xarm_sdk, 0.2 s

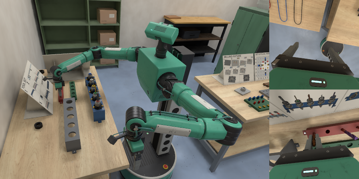R 727 -322 63, -1 0 -100, 0 -100 0, 11. L 437 548 306, 0 0 -100, 0 -100 0, 110. Base. Camera 640 979 960, -33 -76 -56, -94 34 9
right.set_servo_cartesian([726.9, -321.7, 62.6, -179.9, 0.3, -0.1])
right.set_gripper_position(86)
left.set_servo_cartesian([437.0, 548.3, 305.7, 179.9, 0.1, 0.0])
left.set_gripper_position(850)
base.move(0.0, 0.0, 0.0)

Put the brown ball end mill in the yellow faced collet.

right.set_servo_cartesian([727.3, -321.9, 77.2, -179.8, 0.3, -0.1])
right.set_gripper_position(2)
left.set_servo_cartesian([436.9, 548.1, 305.9, 180.0, 0.0, 0.0])
base.move(0.0, 0.1, 0.0)
